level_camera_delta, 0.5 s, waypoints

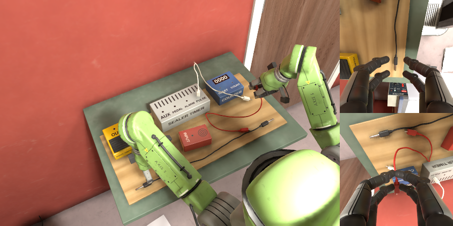R 265 813 692, -27 90 33, -93 -17 -31, 0, tips 19 -8 144, 18 2 142, -18 12 145, -18 -11 145. L -133 850 407, 0 100 0, 47 0 -88, 30, tips 18 23 147, 18 -23 147, -18 -22 147, -18 23 147. Base. Camera 956, -6 80 60, 100 8 0

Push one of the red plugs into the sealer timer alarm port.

R487494494513460485500t499521487i500474483m500462476r500537477 L500500500500500500499i500500500m500500500r500499500 B500500500
